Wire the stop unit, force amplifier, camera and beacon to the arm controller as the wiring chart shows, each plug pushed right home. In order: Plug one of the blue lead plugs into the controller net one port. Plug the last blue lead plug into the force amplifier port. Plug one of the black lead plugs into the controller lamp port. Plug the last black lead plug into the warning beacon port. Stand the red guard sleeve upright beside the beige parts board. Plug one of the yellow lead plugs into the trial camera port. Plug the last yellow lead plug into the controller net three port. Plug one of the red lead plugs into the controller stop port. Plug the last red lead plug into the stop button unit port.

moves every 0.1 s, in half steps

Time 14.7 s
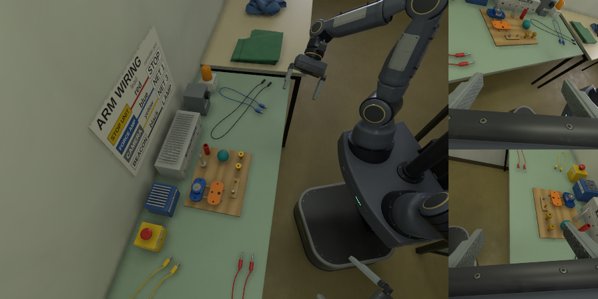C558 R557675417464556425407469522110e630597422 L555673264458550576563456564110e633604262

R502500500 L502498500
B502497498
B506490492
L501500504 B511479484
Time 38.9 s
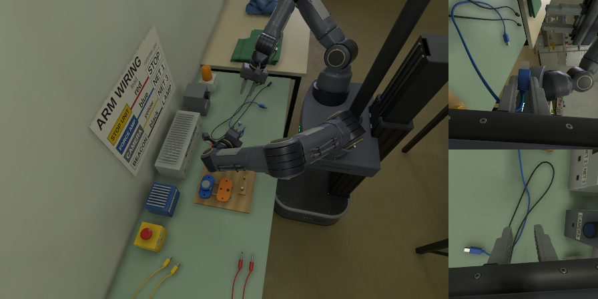C558 R507707451465592482407467514030e564634529 L503708404548532582536408515015e530640329

R496516517502556489503
R504516518500556490495
R511514514500556490500
R517514512500556490500
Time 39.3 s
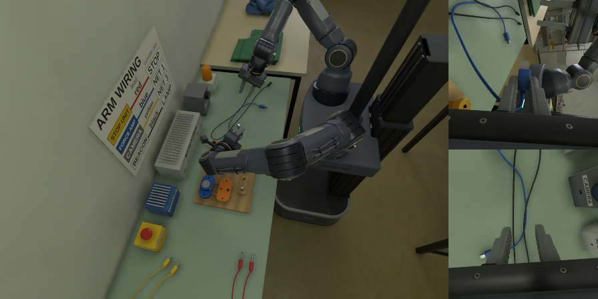C558 R507710454468595496417474550033e561631523 L502708402548531582536408514015e530640329

R522514514498556490505
R525514513496556491500e491496486
R528514514496556491500e491498490
R532514513496556491500e494496491
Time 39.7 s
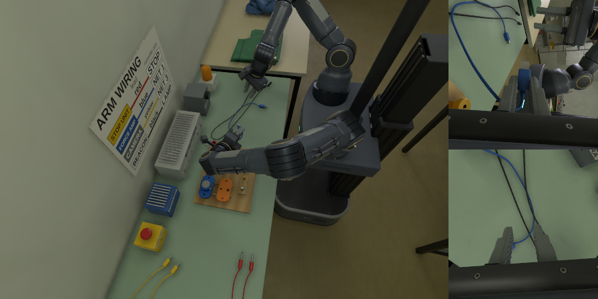C558 R512714457475597506442480579028e559629519 L502708402548531582536408514015e530640329

R534512513494556491500
R536512512492556492500
R536514514492556492500
R536514514492556494500
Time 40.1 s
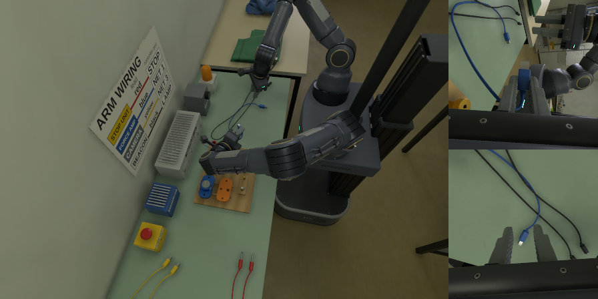C558 R518717460484598509477487597028e560627518 L502708402548531582536408514015e530640329

R536514512492556494500
R536514512490556494500e512498508
R536514512490556494500e513498511
R536514512491554496500e515496511
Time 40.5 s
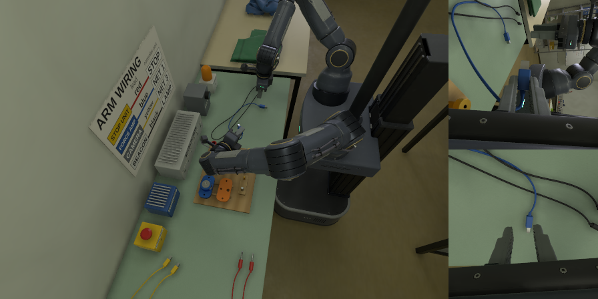C558 R525719462491599508512493599028e563626519 L502708402548531582536408514015e530640329

R533516511489556498500
R535530510489556498500
R533542509489552496500
R522552507493534497500
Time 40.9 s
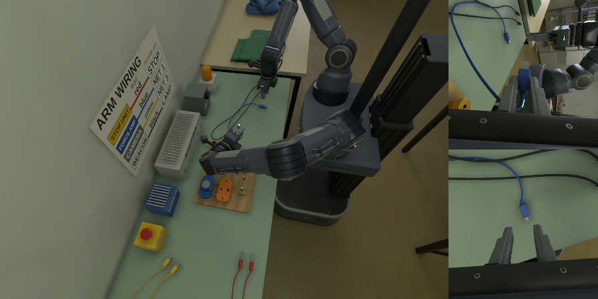C558 R532726464496600503553500585028e565625521 L502708402548531582536408514015e530640329

R511552504498516498500
R504534501
hold
hold
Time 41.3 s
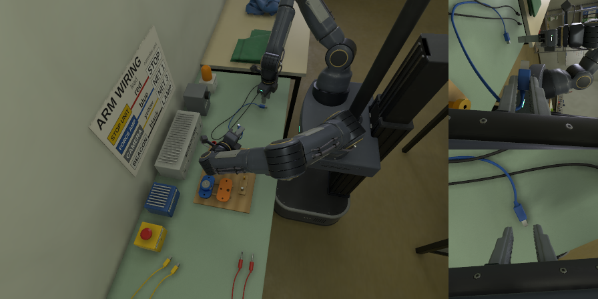C558 R533733465497600502559500581028e561628521 L502708402548531582536408514015e530640329

hold
R502516500498482500492
R500532502498466500500
R502546502500456500500e472542513
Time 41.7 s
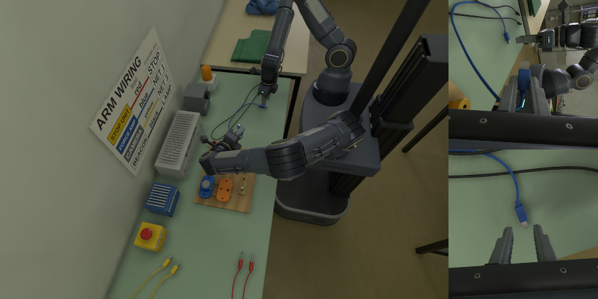C558 R533736465497600501549501587028e560631522 L502708402548531582536408514015e530640329

R500550502500458502500
R502550500498470502500
R502542500498486500480
R502526500500496500500
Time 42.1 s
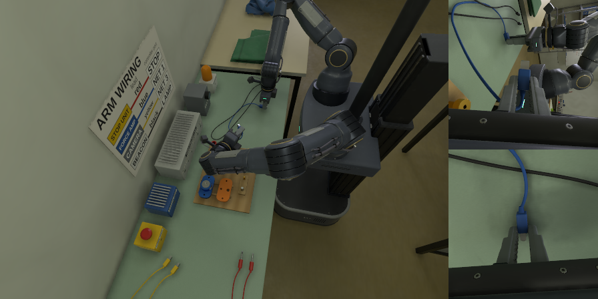C558 R533746465496600500529501596013e555638523 L502708402548531582536408514015e530640329

R502514500
hold
hold
hold
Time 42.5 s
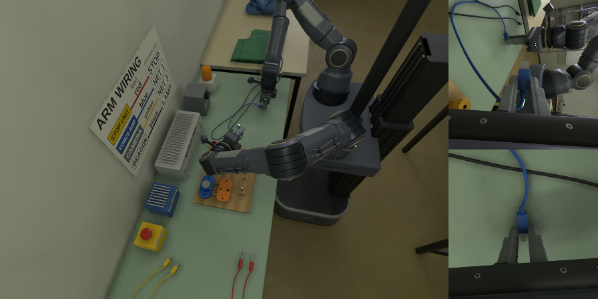C558 R533746465496600500529501596013e554638523 L502708402548531582536408514015e530641329

R502488500 L499466488
R500460500 L496432474
R497420497 L498400466
R494396491e549446501 L502390465
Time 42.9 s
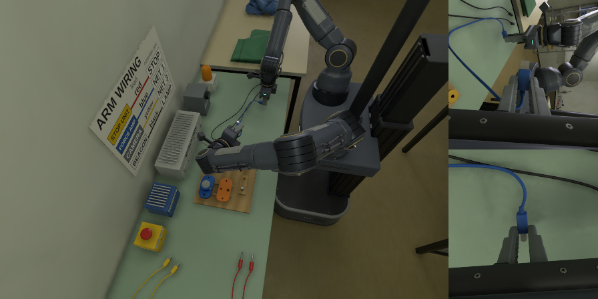C558 R533738464496600500529501596013e559633523 L502697398548532582536408515015e535633329

R479384480e542452494 L500382463
R467382473e528462487 L497384462
R459384464 L496396464
R458386460 L500418471
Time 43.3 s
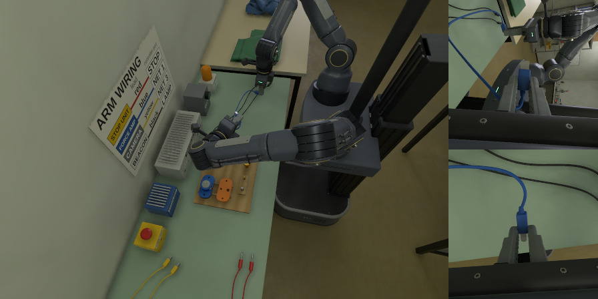C558 R526712458496600500529501596013e566624521 L501672389548532582536408515015e544623330

R458386458 L501452485
R455384457
R455386457
R458392460e477494462 L502500502
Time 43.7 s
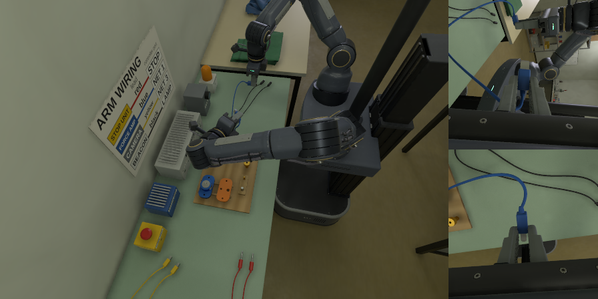C558 R516689449497600500529501596013e565620513 L501668388548531582536408514015e545622331

R466406467
R471420474
R484452485
hold
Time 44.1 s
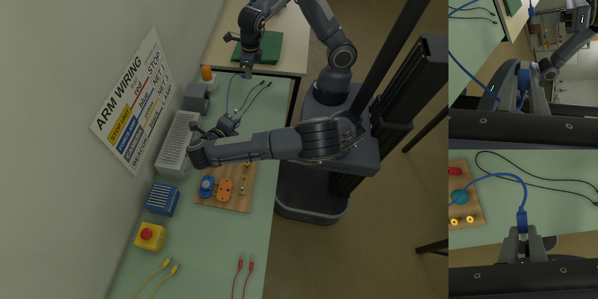C558 R511675444497600500529501596013e561619507 L501668388548531582536408514015e545622331

hold
L502498502
R502498502
hold
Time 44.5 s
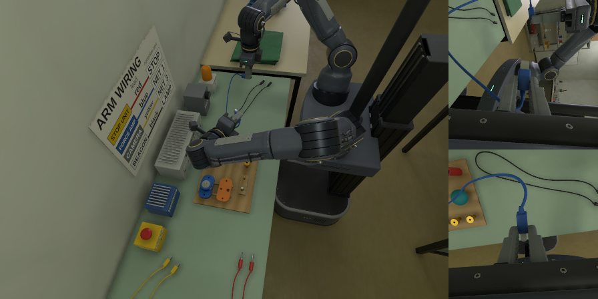C558 R511675445496600500529501596013e561619507 L501668388548531582536408514015e545622331

R502498502
R500500498504492501500 L492510492495494507500
R498504492511478504500 L474530475488484519500e514498491
R496508484518464506500 L455548457482472529500
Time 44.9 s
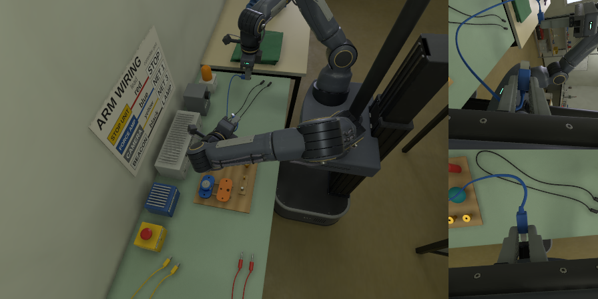C558 R510676443495600504520497598013e560619505 L497672384540539583542412522015e547621330

R495510479523454509500 L443560447477466534500
R494512475525448511500 L438568443474464537500
R492510475525448511500 L438570444472464537500
R490510476525448511500 L437570449470464538500
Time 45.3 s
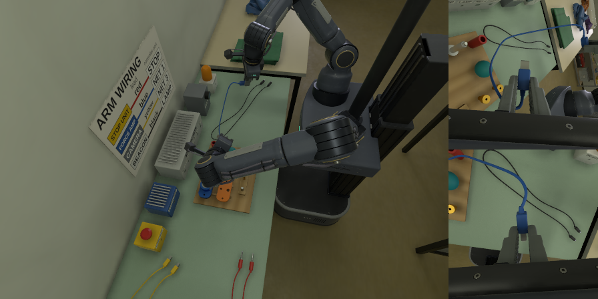C558 R508678438484597518485479597013e555620498 L484686373506560580553430548015e552619329

R490508476523448511500 L438570461469464534500
R490510476522448514500e484506477 L436576470466462532500
R488508474522448515500 L435584478464462531500
R487508472521448518500 L438590490461462527500
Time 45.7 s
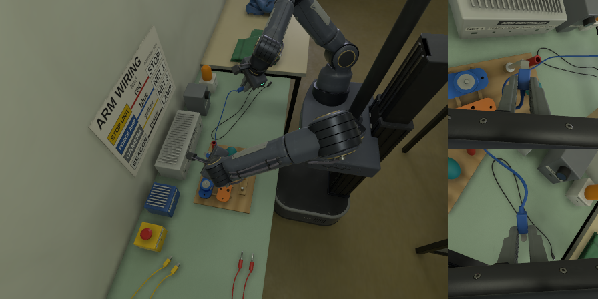C558 R506680433467591525454462580013e552620492 L470703366473575561550457575015e553617330

R489508470519450518500 L441594501460464522500
R487510470517448521500 L441598510457462520500
R483510469517448521500 L440596516457462520500
R480508466515448521500 L443594519463466519500
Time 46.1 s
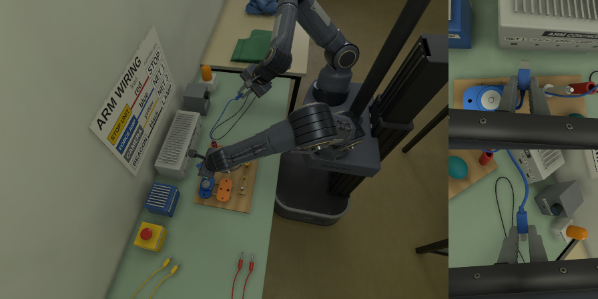C558 R502683426446582520436445553013e552620490 L458723368450582527531487594015e543618338

R479508462513448522500e492508500 L449588518471474515500
R478506460512448524500e491512506 L460576511481484508500
R476506456510448524500 L469560507491492504500
R475506454506448527500 L481542504
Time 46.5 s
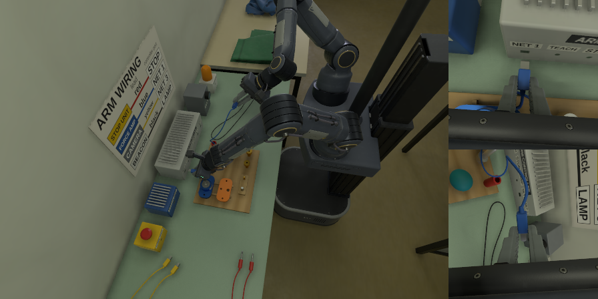C558 R497684417429570502432430523013e550622490 L449738369444582513522500598015e528625352

R480506457504450526500
R487506462504448526500 L501502504
R493506463502448526500
R500506465500448527500e491524539
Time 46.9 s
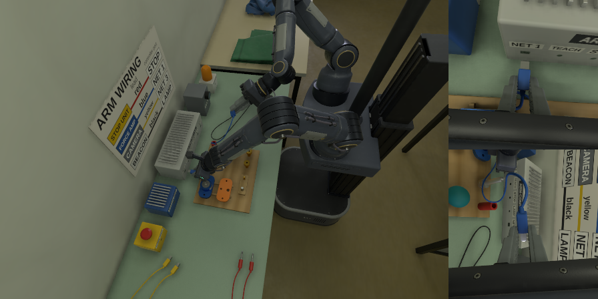C558 R494686408421556476443418498013e549624494 L449739370444582513522500598015e526627352

R506506466498448527500e487532542
R511506467498448527500e488538546
R515506468498448527500e486546548
R516506472498452525500 L502498500
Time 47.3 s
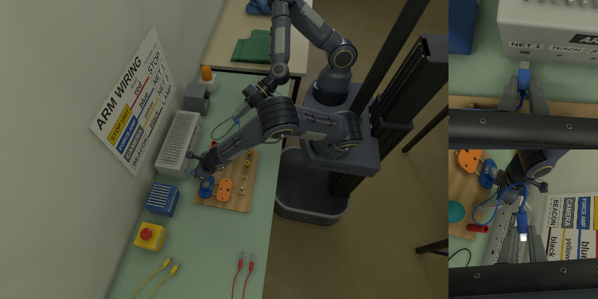C558 R496688401426541447464409480013e547631503 L449739370444582513522500598015e526627352

R515504478497458521500
R513504485497472513500
R509500494497486507500
hold
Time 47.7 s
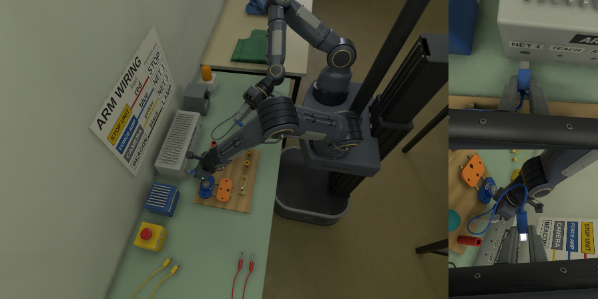C558 R497688399433534434475406477013e545639509 L449739370444582513522500598015e526627352

hold
hold
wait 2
L500496502
hold
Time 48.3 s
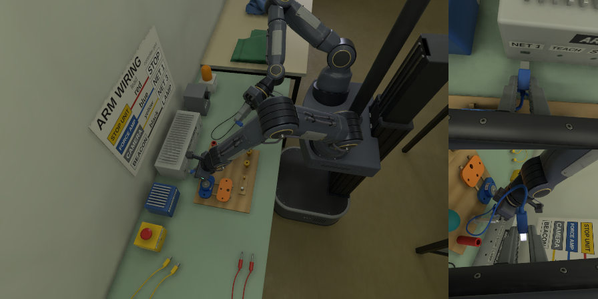C558 R498688399433534434475406477013e545639510 L449739370444582513522500598015e526627352

hold
L502498502
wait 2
L495498503498500500500
L487500505
L485500506
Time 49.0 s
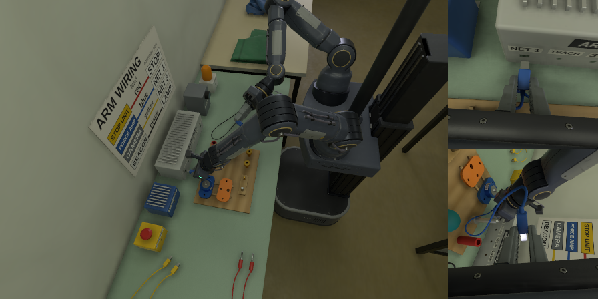C558 R497688399433534434475406477013e545639510 L447739370444582512522500598015e525628354

L484500504
L482496504
L479496509
L476498510
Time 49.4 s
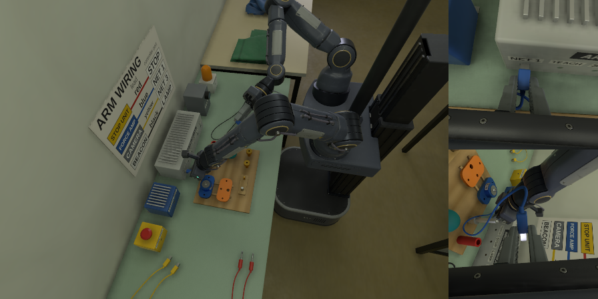C558 R498688399433534434475406477013e545639510 L444739370444582512522500598015e523629356

L476498510
L479498509
hold
hold
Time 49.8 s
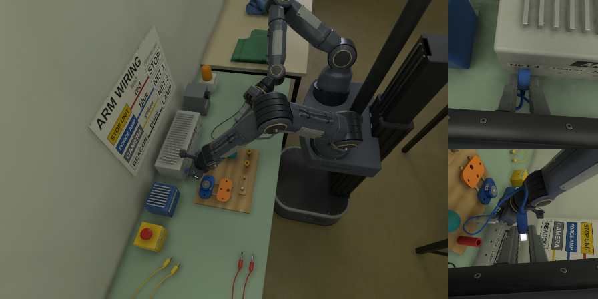C558 R498688399433534434475406477013e545639509 L442739371445583512522500598015e523630357

hold
L495500505
L505500503
L507500503
hold
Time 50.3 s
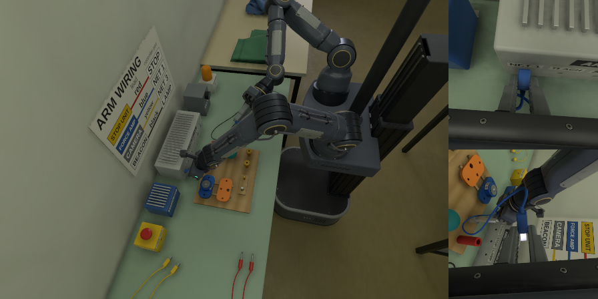C558 R497689399433534434475406477013e545639510 L442740371444582512521501598015e523629356

hold
L505500505500500500514
L505500505500500500513
hold
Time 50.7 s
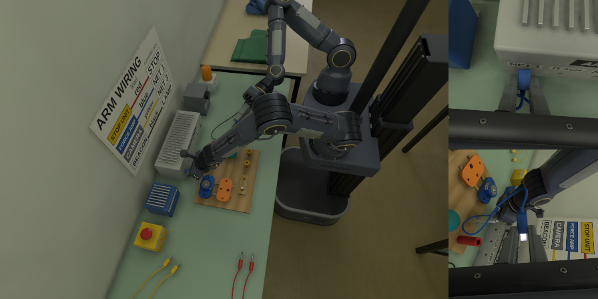C558 R497688399433534434475406477013e545639510 L442740371443582511521501598015e523629357

hold
hold
hold
hold
hold
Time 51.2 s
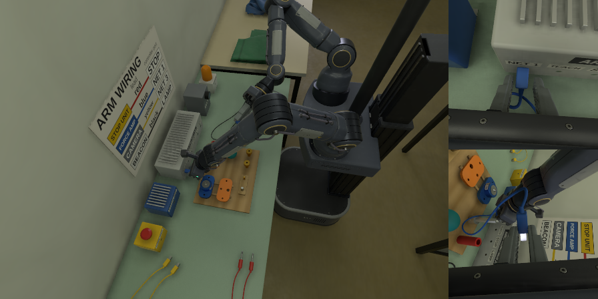C558 R497688399433534434475406477013e545639510 L443740371444582512521501598028e523629356

L514476497
L527452494
L542428488502504500500
L554418485506508499504
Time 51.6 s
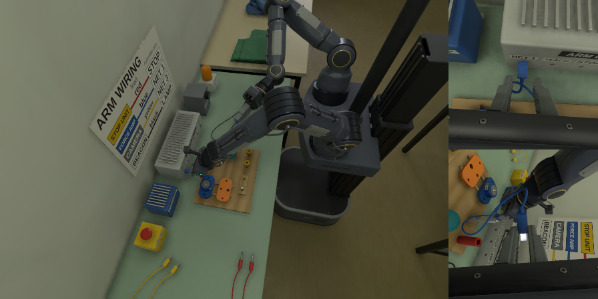C558 R498688399433534434475406477013e545639510 L449729369444582514523500597028e529622355

L569416478512514499500
L579414478515520501500
L584410471516524500500
L584408471518528500500e615476428
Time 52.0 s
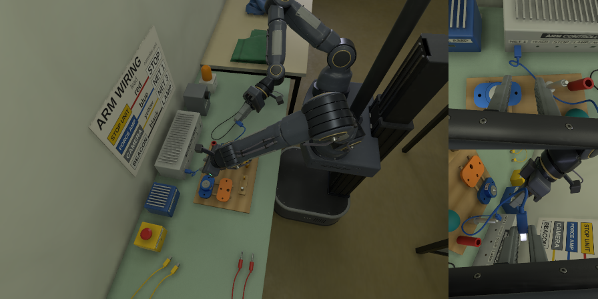C558 R498688399433534434475406477013e545639510 L465712364447579529536490593032e550613339

L583410467520528499500
R501500496 L587412466520528499500
R495500468 L587416470520528499500
R485502434 L588418472520528499500
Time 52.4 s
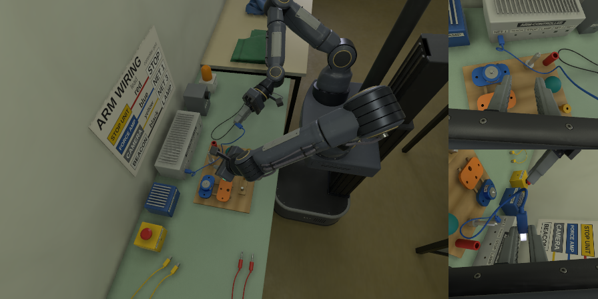C558 R497689394433534434475406477013e543640507 L482694357455574549553478582032e571607336

R475500401 L587416470522528499500
R474500389500502500500 L585416470520528499500
R480498396e469512400 L573434487518526500500
R487496417e480512421 L555458508516522500500
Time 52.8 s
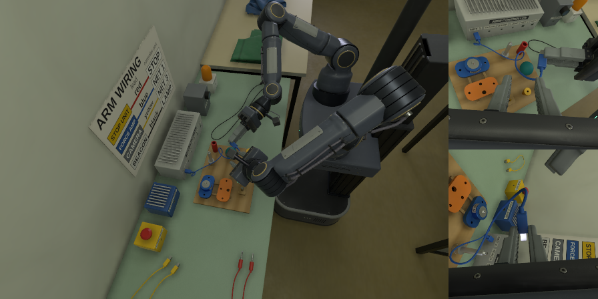C558 R491689372433534434475406477013e536641487 L498680353465567566567468567032e580601343

R493496450500500500500e489508453 L527490527512514499500
L503514532
L496516526502502500500
hold
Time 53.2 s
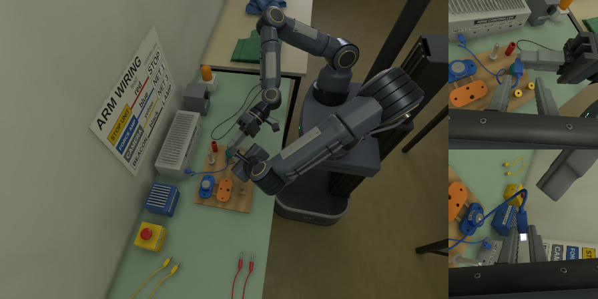C558 R491689368433534434475406477013e534642481 L499681358468564570569466563032e579602343

hold
L502498502
hold
hold
hold
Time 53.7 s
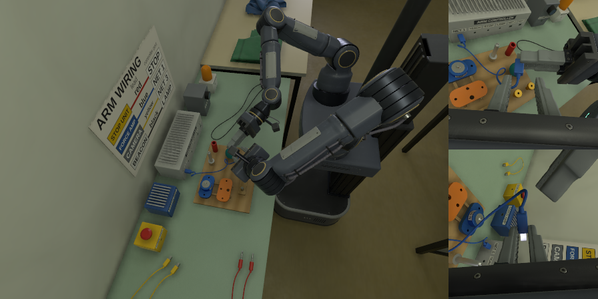C558 R491689368433534434475406477013e534642481 L499681358468564570569466563032e579602343

L494510510500502500500
L484524520
L480530529502502498500
L484530530
